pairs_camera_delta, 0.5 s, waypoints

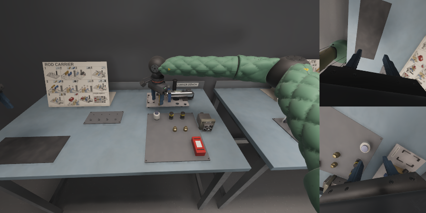R -13 -37 734, -1 78 62, -69 -45 57, 56. L -635 19 496, 0 79 62, -6 -62 78, 62. Base. Head 0 38. Camera 539, 0 -79 -62

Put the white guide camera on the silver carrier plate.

R: position x=-5 y=+28 z=-24 rotation rx=+0.2 ry=-36.2 rz=-28.6 | L: position x=+0 y=+0 z=+0 rotation rx=+0.0 ry=+0.0 rz=+0.0 | base forward=+0 left=+0 turn_left=+0.0
